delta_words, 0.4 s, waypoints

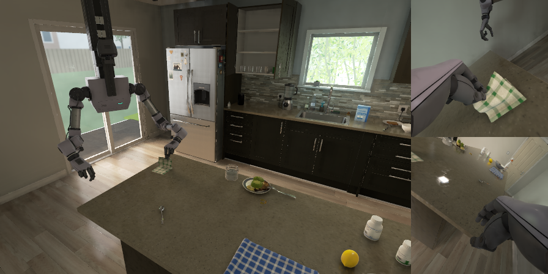R -709 730 1159, 5 100 4, 90 -3 -44, 36, tips 15 21 124, 23 72 125, 5 73 125, -11 40 66, -27 37 60. L -289 762 1485, -19 93 -31, 51 36 78, 0, tips 14 -38 125, 21 -49 125, 5 -47 125, -12 -43 55, -28 -40 51. Base. Camera 852, 0 37 93, 100 0 0

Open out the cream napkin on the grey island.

R right 0 tipaway 0 close 1i500500500m500500500r500500500l500500500 L right 43 down 16 away 66 tipnear 14 tipleft 9t503473489i499510496m500510494r500500500l500501500
